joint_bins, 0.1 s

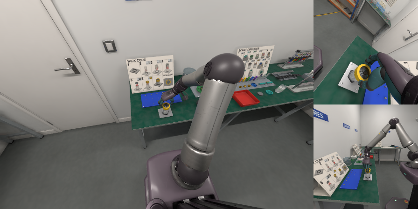R joints 25 37 14 98 -147 -59 56, 493 -3 884, 2 0 -100, 1 100 0, 51, tips 14 14 124, 23 80 126, 7 79 125, -10 43 56, -22 41 51. Torso joints 638. Base. Head -9 52. Camera 17 142 1518, 61 -9 -79, -15 -99 0

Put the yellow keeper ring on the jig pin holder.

128 129 128 128 128 129 127 96 128 128 128 128 128 128 128 128 128 128 128 128 128 128 128 128 128 128 128 128 128
